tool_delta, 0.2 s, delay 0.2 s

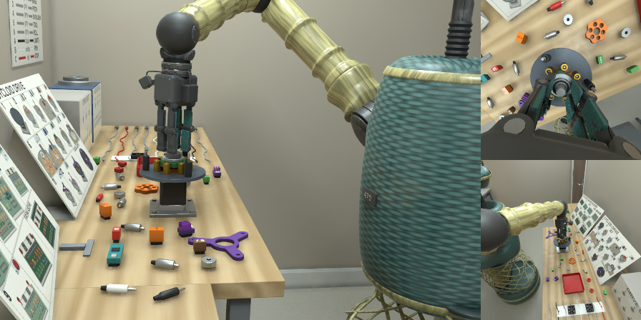R -133 221 1057, -1 100 0, 58 1 82, 30. Camera 375, 1 23 97, 100 -5 0

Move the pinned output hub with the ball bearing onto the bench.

R500500500500500500479
